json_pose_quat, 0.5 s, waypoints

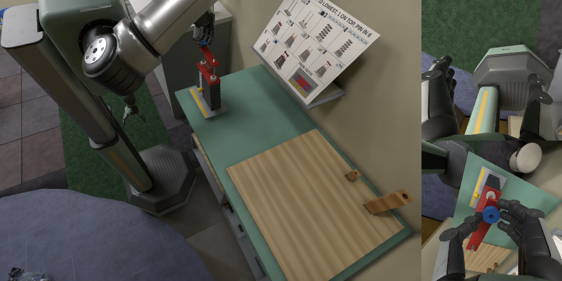R 433 92 1155, 2 0 -100, 87 49 2, 28, tips 0 -24 146, 23 17 146, 0 22 146, -23 17 146. L -21 365 470, -17 -12 -98, 96 -25 -13, 126, tips 0 76 145, 23 -74 147, 0 -74 147, -23 -74 147. Base. Camera 103 -677 1701, 23 46 -86, 91 -42 2
{"right": {"position": [0.433, 0.092, 1.155], "rotation": [0.008, 0.507, 0.862, 0.007], "gripper": 0.028, "thumb": [0.000, -0.024, 0.146], "index": [0.023, 0.017, 0.146], "middle": [0.000, 0.022, 0.146], "ring": [-0.023, 0.017, 0.146]}, "left": {"position": [-0.021, 0.365, 0.470], "rotation": [0.003, -0.783, -0.613, 0.105], "gripper": 0.126, "thumb": [0.000, 0.076, 0.145], "index": [0.023, -0.074, 0.147], "middle": [0.000, -0.074, 0.147], "ring": [-0.023, -0.074, 0.147]}, "base": [0.000, 0.000, 0.000]}

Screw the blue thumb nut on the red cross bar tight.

{"right": {"position": [0.433, 0.093, 1.155], "rotation": [0.008, 0.514, 0.858, 0.007], "gripper": 0.044, "thumb": [0.000, -0.032, 0.145], "index": [0.023, 0.027, 0.146], "middle": [0.000, 0.031, 0.147], "ring": [-0.023, 0.027, 0.146]}}
